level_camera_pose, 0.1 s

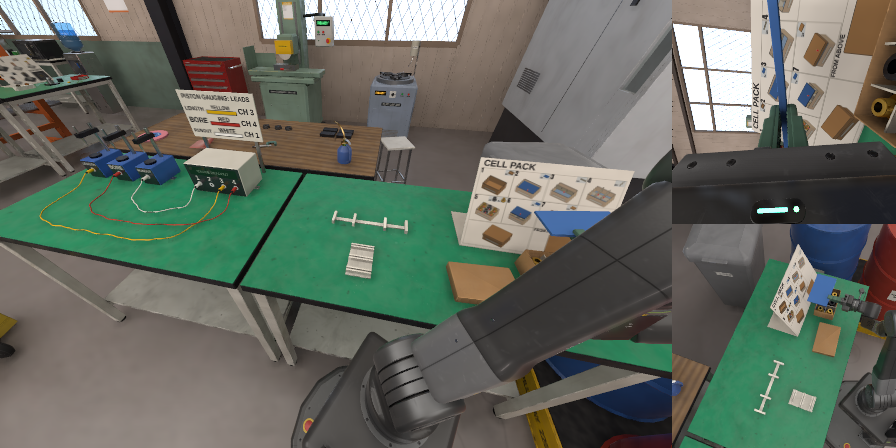R 604 402 387, 25 9 96, 16 98 -13, 7. Base. Camera 602, 0 68 73, 100 0 0
R651601347525509596516598487007 B500500500

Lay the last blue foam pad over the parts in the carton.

R654612340522517596507598481000
